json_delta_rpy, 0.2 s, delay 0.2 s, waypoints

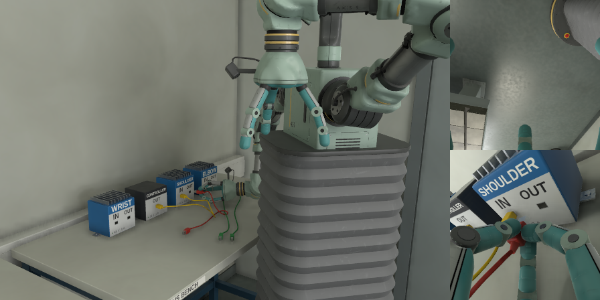R 303 -571 58, 96 -28 -10, -21 -39 -90, 4, tips 0 -14 146, 4 2 143, -8 9 145. L 299 412 484, 0 0 -100, 0 -100 0, 142, tips 0 82 147, 71 -41 147, -71 -41 147. Base. Camera 537 1131 627, -19 -96 -22, -98 19 1

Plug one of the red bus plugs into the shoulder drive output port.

{"right": {"position": {"x": 7.3, "y": -13.5, "z": -12.2}, "rotation": {"roll": 4.6, "pitch": 0.0, "yaw": -3.6}, "grip": 0.00, "thumb": {"thumb_x": 0.0, "thumb_y": 13.0, "thumb_z": -6.0}, "index": {"index_x": -9.0, "index_y": -6.0, "index_z": -6.0}, "middle": {"middle_x": 13.0, "middle_y": -12.0, "middle_z": -9.0}}, "left": {"position": {"x": 0.0, "y": 0.8, "z": -0.2}}}
